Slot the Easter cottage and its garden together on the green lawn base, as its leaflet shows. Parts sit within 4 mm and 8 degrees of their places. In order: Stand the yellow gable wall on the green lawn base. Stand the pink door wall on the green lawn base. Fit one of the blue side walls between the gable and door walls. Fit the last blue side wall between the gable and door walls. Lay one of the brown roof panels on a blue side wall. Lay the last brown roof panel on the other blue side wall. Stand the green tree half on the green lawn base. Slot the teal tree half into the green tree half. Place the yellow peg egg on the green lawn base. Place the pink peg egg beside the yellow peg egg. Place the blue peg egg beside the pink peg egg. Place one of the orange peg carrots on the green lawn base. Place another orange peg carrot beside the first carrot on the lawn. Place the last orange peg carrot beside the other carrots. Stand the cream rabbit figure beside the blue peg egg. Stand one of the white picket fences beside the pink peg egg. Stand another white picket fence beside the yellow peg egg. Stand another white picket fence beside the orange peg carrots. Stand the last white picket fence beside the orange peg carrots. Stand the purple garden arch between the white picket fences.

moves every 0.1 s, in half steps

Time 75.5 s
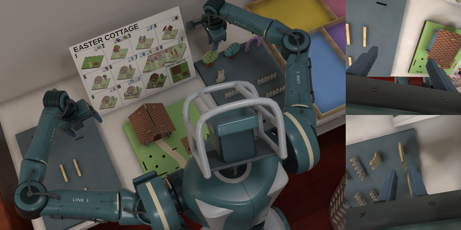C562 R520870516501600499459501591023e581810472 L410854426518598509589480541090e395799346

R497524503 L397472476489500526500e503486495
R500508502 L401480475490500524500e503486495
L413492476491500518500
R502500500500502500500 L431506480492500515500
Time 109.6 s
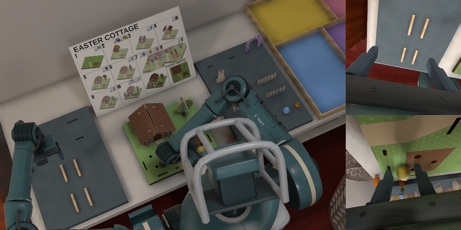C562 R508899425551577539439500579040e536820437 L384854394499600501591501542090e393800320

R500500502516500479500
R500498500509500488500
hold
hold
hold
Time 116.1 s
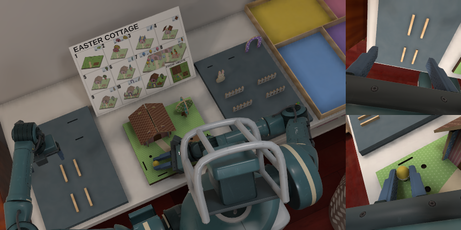C562 R466896410415552493492500600022e586860433 L384854394499600501591501542090e393800320

hold
R500500500
R500496500
hold
R502500499
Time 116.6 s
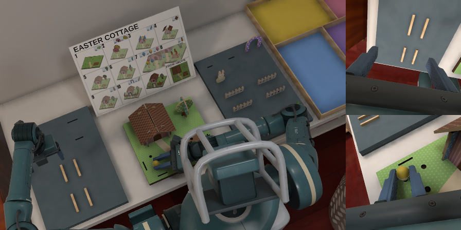C562 R466896410415552493492501600022e585859434 L384854394499600501591501542090e393800320

R502506499
R502508499
R502506500
hold
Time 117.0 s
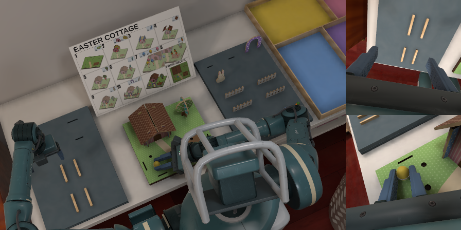C562 R466897410415552493492501600022e586860433 L384854394499600501591501542090e393800320

hold
hold
R498506500
R498510500
R500508500
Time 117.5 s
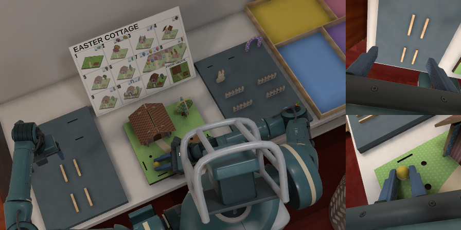C562 R466898410415552493492501600022e586860433 L384854394499600501591501542090e393800320

hold
hold
R500502500500500500514
R500502500500500500509
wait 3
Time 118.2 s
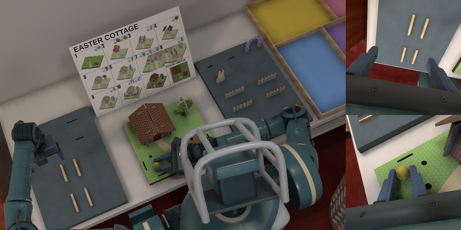C562 R466899409415552492491501600029e586861432 L384854394499600501591501542090e393800320

hold
R500498502501500494500
R502490500502500484500
R504482499502500474500
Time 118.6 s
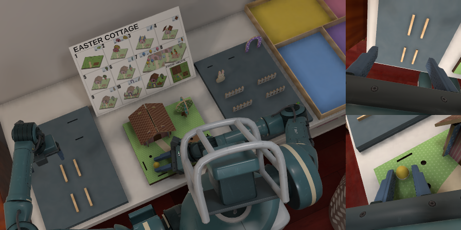C562 R466898410418557493492500600031e584858434 L384854394499600501591501542090e393800320

R506478500502500468500e456444536
R506476501503500464500
R506474501503500464500
R512472501502498469506
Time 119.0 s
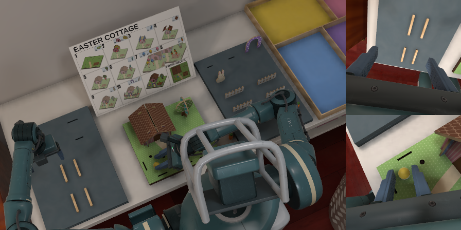C562 R468893410435576495492500600031e574846441 L384854394499600501591501542090e393799320

R522464503501496478500
R537460507502490484500
R561462511502482484500
R575470513502474482500
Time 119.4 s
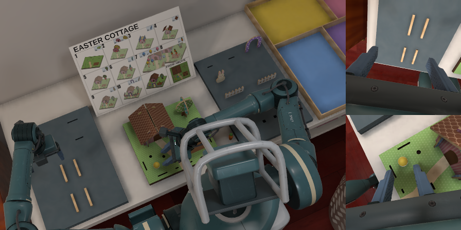C562 R477885411448585491484500599037e576836445 L384854394499600501591501542090e393800320

R575482513505472481500
R572490516505470479500
R576494519507470479500e541462500
R576496519507470481500
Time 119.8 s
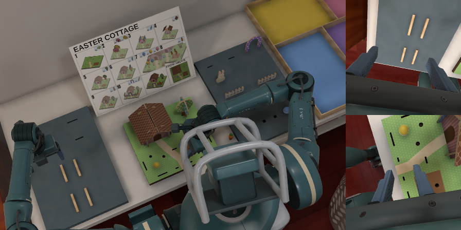C562 R493882415464592486463500593037e586827445 L384854394499600501591500542090e393799320

R572500518509470482500
R571502520511470480500
R571500522511472480500
R572502524511472482500
